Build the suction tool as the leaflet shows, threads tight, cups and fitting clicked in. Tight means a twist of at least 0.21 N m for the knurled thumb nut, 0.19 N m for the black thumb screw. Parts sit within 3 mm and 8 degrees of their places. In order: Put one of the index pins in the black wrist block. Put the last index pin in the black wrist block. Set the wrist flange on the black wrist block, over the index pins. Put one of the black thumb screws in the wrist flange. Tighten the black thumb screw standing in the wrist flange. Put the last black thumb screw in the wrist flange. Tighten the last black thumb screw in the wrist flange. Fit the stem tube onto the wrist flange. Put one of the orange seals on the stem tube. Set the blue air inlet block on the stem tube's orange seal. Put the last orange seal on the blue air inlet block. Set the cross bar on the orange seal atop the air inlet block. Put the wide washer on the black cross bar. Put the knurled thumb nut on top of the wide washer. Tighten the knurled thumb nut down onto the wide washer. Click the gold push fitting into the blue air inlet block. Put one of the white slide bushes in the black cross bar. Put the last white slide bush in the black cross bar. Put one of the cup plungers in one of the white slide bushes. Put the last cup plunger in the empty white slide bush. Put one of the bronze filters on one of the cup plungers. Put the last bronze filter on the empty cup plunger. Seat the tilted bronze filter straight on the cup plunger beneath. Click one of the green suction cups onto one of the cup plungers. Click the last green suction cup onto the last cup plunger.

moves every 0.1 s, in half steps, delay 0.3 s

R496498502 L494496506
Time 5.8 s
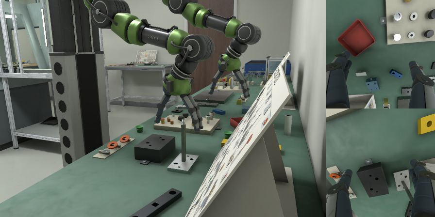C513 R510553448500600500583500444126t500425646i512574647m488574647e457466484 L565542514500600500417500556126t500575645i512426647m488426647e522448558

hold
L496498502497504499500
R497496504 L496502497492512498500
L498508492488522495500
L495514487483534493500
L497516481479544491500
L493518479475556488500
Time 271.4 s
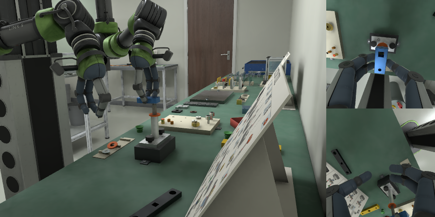C513 R459534402500600500439500580034t500473630i512525630m488525631e363485424 L488530439506600506459508409020t500519644i512482646m488482646e445493521

L497510503
L499512503
hold
hold
hold
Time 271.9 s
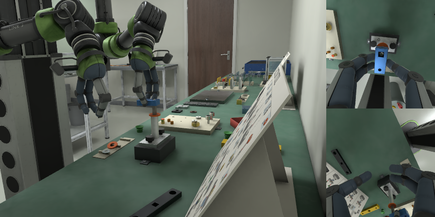C513 R459534402500600500439500580034t500473630i512525630m488525631e363485424 L488532439507600506459508409020t500519644i512482646m488482646e445493522

hold
L498512501
L498524501
L498530501
L499528503t500483494i500516494m500517494
L499518503t500494498i500506498m500506498
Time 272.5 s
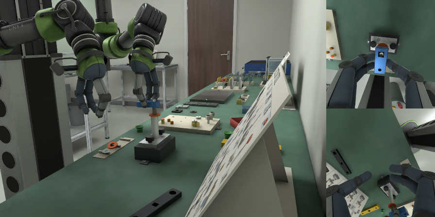C513 R459534402500600500439500580034t500473630i512525630m488525631e363485424 L488533439507600506459508409020t500519644i512482646m488482646e445493522

Lt500501500i500499500m500499500
Lt500502500i500498500m500498500
Lt500502500i500497500m500497500
L498500501t500503500i500496500m500496500
Lt500507500i500494500m500493500
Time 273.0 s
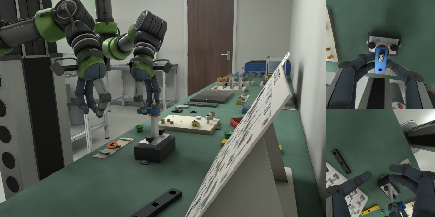C513 R459534402500600500439500580034t500473630i512525630m488525631e363485424 L488538439506600506459508409022t500520645i512481646m488481647e444493523

Lt500505500
hold
hold
hold
L499490503
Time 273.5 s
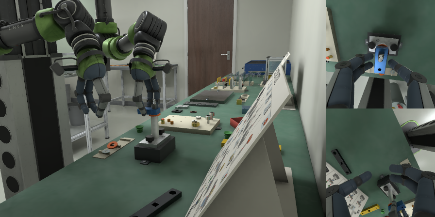C513 R459534402500600500439500580034t500473630i512525630m488525631e363485424 L488539439506600506459508409033t500526645i512476646m488475647e444493523

L499478503
L501460502
L501448502
L500440500
L500442500
L500456500
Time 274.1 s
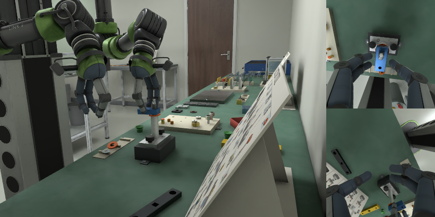C513 R459534402500600500439500580034t500473630i512525630m488525631e363485424 L488536439507600506459508409037t500527645i512474646m488473647e444493523

hold
hold
hold
hold
hold
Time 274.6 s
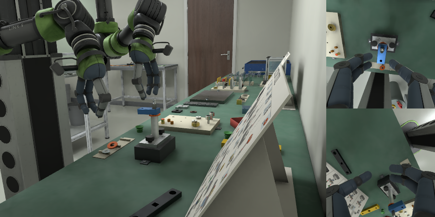C513 R459534402500600500439500580034t500473630i512525630m488525631e363485424 L489526439507600506459508409037t500527645i512474646m488473647e446493521

R498514520520518496500 L507480510
R497528537539536492500 L519464521500494500500
R495538550555552489500 L544472545498472501500
R494538554562562489500 L567498565497448503500
R494534552563568493500 L578520580495426504500
R493530550562572497500 L581528583495414504500
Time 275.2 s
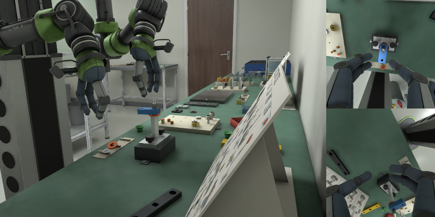C513 R459535404502600508445495583034t500473630i512525630m488525631e363485425 L490524440507600506460508409037t500527645i512474646m488473647e446493520

R493532550559576502500 L579532584494408502500
R493534550556578505500 L578534582492406501500
R494536548552578511500 L578536582493408498500
R496534545549580516500 L578536580493416498500
R496530545546580521500 L569532573495432497500
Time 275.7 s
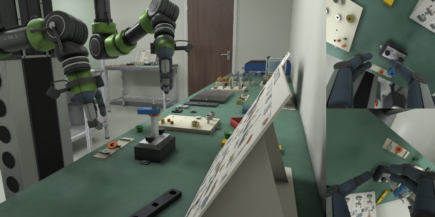C513 R459542415519588543485459590034t500473630i512525630m488525631e363484432 L504526454501600505504505400037t500527645i512474646m488473647e442493525

R496528547544580526500 L555526560496448499500
R496528547541580531500 L535516539497468499500
R498528547537580537500 L517508522
R496530547532580542500 L507502508501494497500
R496530547529580545500
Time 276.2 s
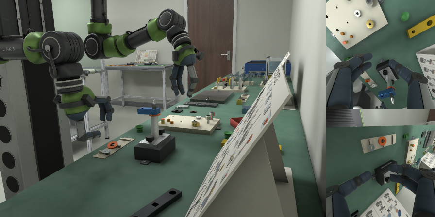C513 R459548425538574555535433566034t500473630i512525630m488525631e363484434 L518532468499600500554500416037t500527645i512474646m488473647e437493527

R494530548526578548500
R494530548521576554500
R495530552518574557500 L498500501
R497532556514572563500
R498536559510570566500
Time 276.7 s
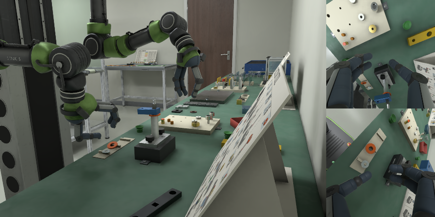C513 R459554434547574547577439519034t500473630i512525630m488525631e363485429 L521533471500600500560500420037t500527645i512474646m488473647e436493527

R499540563507564567500
R499546555505550555500
R499548542503534541500
R500536525501520523500
hold
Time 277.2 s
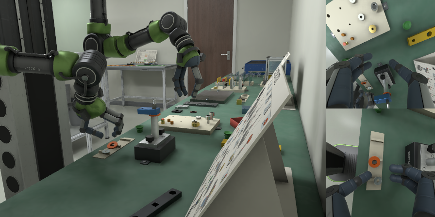C513 R458561445533588534593476471034t500473630i512525630m488525631e372489421 L521533471500600500560500420037t500527645i512474646m488473647e436493527

hold
hold
hold
R498500501
hold
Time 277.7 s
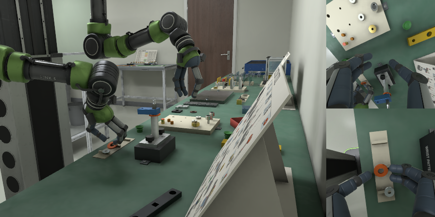C513 R458568450522593530590493456034t500473630i512525630m488525631e379491419 L521534471500600500560500420037t500527645i512474646m488473647e436493527

hold
hold
hold
R499500503
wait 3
R501510502504500501500
R501520504506500500500
R501520502506500500500
hold
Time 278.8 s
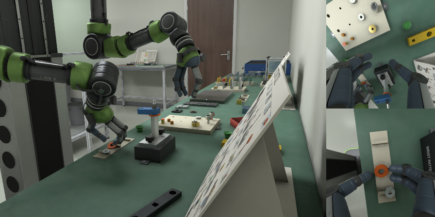C513 R458568450522593531590493456034t500473630i512525630m488525631e379491419 L521533471500600500560500420037t500527645i512474646m488473647e436493527

R500504500
hold
hold
R498506501
R498510501
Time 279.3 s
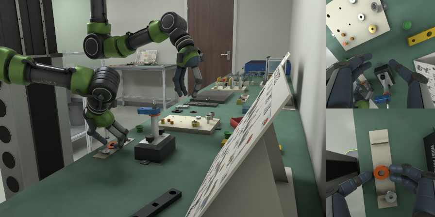C513 R458571451522592534590495456034t500473630i512525630m488525631e380491419 L521534471500600500560500420037t500527645i512474646m488473647e436493527

R498510501
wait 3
Rt500505500i500495500m500496501
hold
Rt500505500
Rt500505500i500495500m500496501
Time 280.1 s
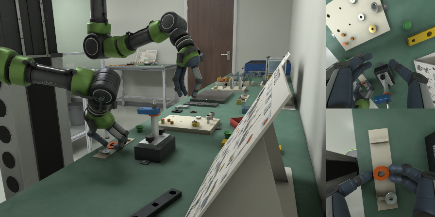C513 R458572451522592533590494456034t500473630i512525630m488525629e381491419 L521534471500600500560500420037t500527645i512474646m488473647e436493527

Rt500501499i500500501m500501501
Rt500503498i500499499m500499500
Rt500504498i500498499m500498500
hold
hold
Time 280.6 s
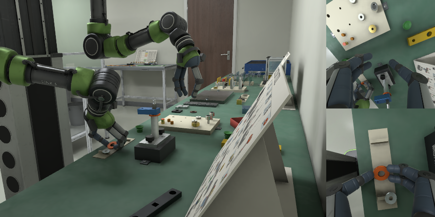C513 R458572451522592533590494456026t500478630i512520631m488522630e381491419 L521534471500600500560500420037t500527645i512474646m488473647e436493527

hold
R498494501
R498486501
R498480501
R499476503t500501499
R499476503
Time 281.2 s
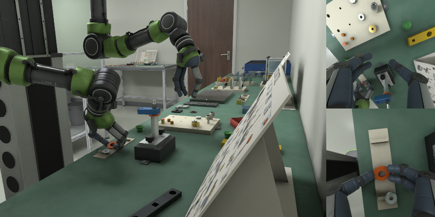C513 R458572451522592533590494456025t500479629i512521631m488523630e380491419 L521534471500600500560500420037t500527645i512474646m488473647e436493527

R501476502
R501482502i500498499m500498499
hold
hold
R498498501
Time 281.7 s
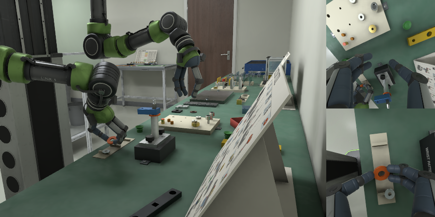C513 R458567451522592533590495456025t500479629i512520631m488522631e379491419 L521533471500600500560500420037t500527645i512474646m488473647e436493527

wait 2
R499474498492512502500
R503446497487524506500
R515422493476544512500
R526410490472560517500
R541410489468574518500
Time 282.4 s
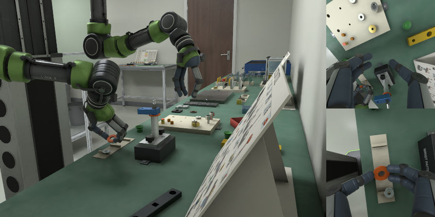C513 R458566451522592533589495455025t500479629i512520631m488522630e379491419 L521534471500600500560500420037t500527645i512474646m488473647e436493527

R549414489471580520500
R553420488473584521500t500502500i500498499m500497498
R552424486478584522500
R554422485481586521500
R557420486485586519500m500498499
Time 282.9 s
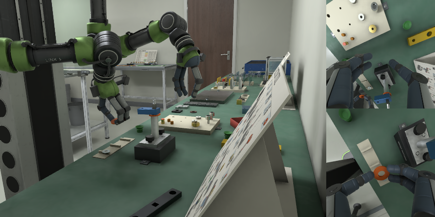C513 R463552448521597510570492429025t500479629i512520631m488522630e380491417 L521533471500600500560500420037t500527645i512474646m488473647e436493527

R565418481490588520500
R576422474493584519500
R585442465496566514500
R588466460497542509500
R575494464
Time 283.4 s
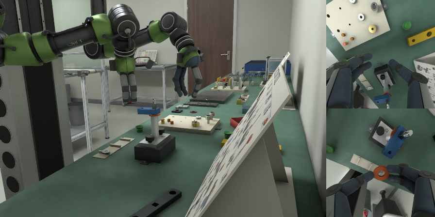C513 R475535445503599487516487402025t500478630i512520630m488522630e393493419 L521533471500600500560500420037t500527645i512474646m488473647e436493527

R555512474499508503500
R531516484
hold
hold
R500500500499500498500
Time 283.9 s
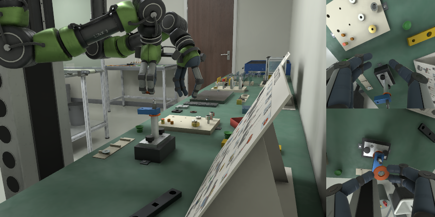C513 R490529438491599486488485402025t500478630i512520630m488522630e410493421 L521534471500600500560500420037t500527645i512474646m488473647e436493527

hold
hold
hold
R499504503502500499500
R501510502
R501514502
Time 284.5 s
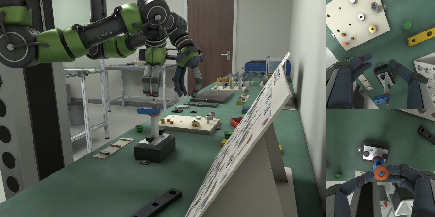C513 R493530437492599486487485402025t500478630i512520630m488522630e411493421 L521534471500600500560500420037t500527645i512474646m488473647e436493527

R501514502
R501514502
R499514503
R498516501
R498516501
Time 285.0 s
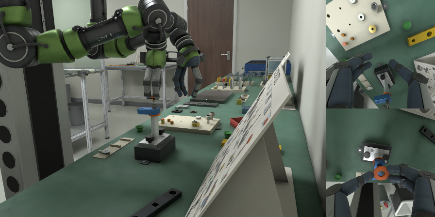C513 R493532437492599486487485402025t500478630i512520630m488522630e411493421 L521533471500600500560500420037t500527645i512474646m488473647e436493527

R499516498
R497514499
R497514499
R497512499
R497510499
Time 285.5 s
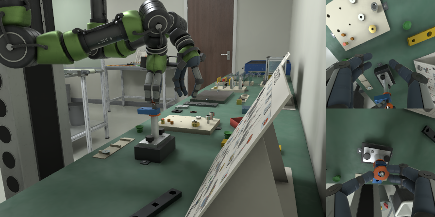C513 R493535437492599486487485402025t500478630i512520630m488522630e411493421 L521534471500600500560500420037t500527645i512474646m488473647e436493527

hold
hold
hold
Rt500503499m500499501
hold
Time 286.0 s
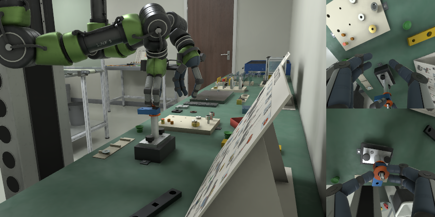C513 R493537437492599486487485402025t500479630i512520630m488522630e411493421 L521534471500600500560500420037t500527645i512474646m488473647e436493527

Rm500498500
hold
Ri500498500
R498506501
R498512501t500502499
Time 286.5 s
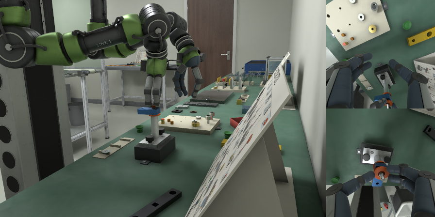C513 R493538437492599486487485402024t500480629i512520630m488522631e410493421 L521534471500600500560500420037t500527645i512474646m488473647e436493527

R498512501t500501500i500499500m500499500
Rt500499500i500501499m500501500
Rt500498500i500502499m500502500
Rt500496500i500504499m500504500
Rt500496500i500504500m500504500
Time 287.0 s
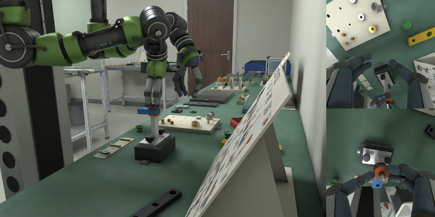C513 R493539437492599486487485402025t500480630i512520631m488522631e410493421 L521534471500600500560500420037t500527645i512474646m488473647e436493527

Rt500496500m500502500
hold
hold
R498486501
R500472500
R500452500
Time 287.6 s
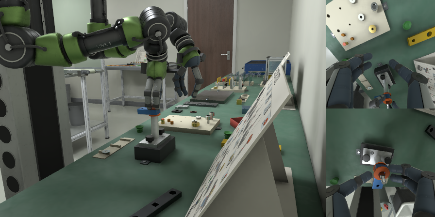C513 R493539437492599486487485402034t500474630i512525630m488526631e410493421 L521534471500600500560500420037t500527645i512474646m488473647e436493527

R500442500
R498452501
hold
hold
hold
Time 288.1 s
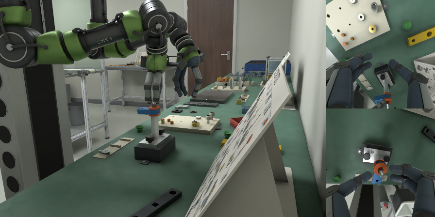C513 R493534437492599486487485402035t500474630i512525630m488526631e411493421 L521534471500600500560500420037t500527645i512474646m488473647e436493527

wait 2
Rt500498502i500503502m500501501
Rt500487511i500513511m500511510
Rt500470517i500530517m500529516
Rt500460513i500537514m500536514
Rt500466505i500531506m500531506
